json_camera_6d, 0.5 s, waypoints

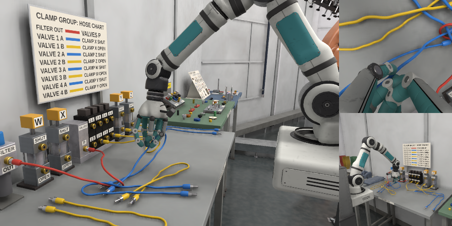R -70 105 886, -13 99 4, -96 -13 26, 15, tips 0 -9 147, -20 7 93, 15 22 147, -6 8 147, 12 4 124. Base. Camera 393, 1 -98 -22
{"arm": {"position": [-0.070, 0.105, 0.886], "rotation": [-0.266, 0.005, -0.964, -0.956, -0.134, 0.263], "gripper": 0.015, "thumb": [0.000, -0.009, 0.147], "index": [-0.020, 0.007, 0.093], "middle": [0.015, 0.022, 0.147], "ring": [-0.006, 0.008, 0.147], "little": [0.012, 0.004, 0.124]}, "base": [0.000, 0.000, 0.000]}

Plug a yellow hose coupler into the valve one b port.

{"arm": {"position": [-0.093, 0.085, 0.853], "rotation": [-0.235, 0.191, -0.953, -0.972, -0.074, 0.224], "gripper": 0.000, "thumb": [0.000, -0.005, 0.144], "index": [-0.020, 0.007, 0.094], "middle": [0.015, 0.022, 0.147], "ring": [-0.002, 0.004, 0.144], "little": [0.013, 0.004, 0.124]}, "base": [0.000, 0.000, 0.000]}
